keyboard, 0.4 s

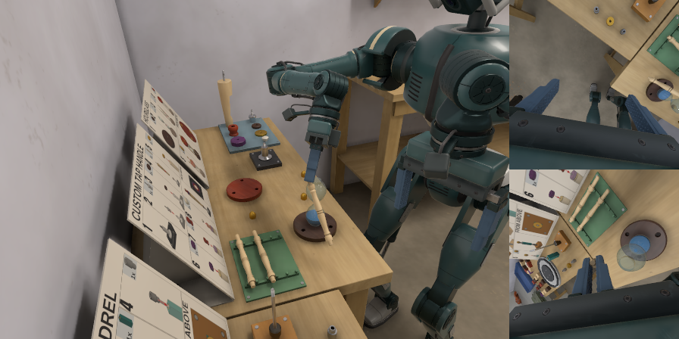R 96 419 646, -28 84 -47, 21 53 82, 8. L 248 343 392, 0 100 0, -57 0 82, 110. Base. Camera 1423, -4 52 85, 100 7 0

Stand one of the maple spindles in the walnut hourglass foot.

R> d51 r8 w9 i21 q16 j18 x8
